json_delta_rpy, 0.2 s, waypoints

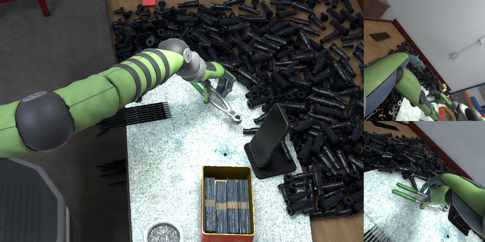R 767 -6 815, -1 0 -100, 92 40 -1, 32, tips 14 44 146, 31 90 146, 8 93 146. L 642 301 999, 36 -92 -12, -92 -38 14, 118, tips 15 27 141, 23 -110 144, 6 -110 144. Camera 577 -937 1921, 8 61 -78, 99 -13 0

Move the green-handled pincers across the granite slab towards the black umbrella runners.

{"right": {"position": {"x": 11.5, "y": 10.5, "z": -15.9}, "rotation": {"roll": -0.1, "pitch": -0.5, "yaw": 4.7}, "grip": 0.14, "thumb": {"thumb_x": 5.1, "thumb_y": 29.0, "thumb_z": -7.7}, "index": {"index_x": -2.6, "index_y": -17.0, "index_z": -1.3}, "middle": {"middle_x": -1.3, "middle_y": -15.9, "middle_z": -1.8}}, "left": {"position": {"x": 0.0, "y": -0.1, "z": 0.0}}}
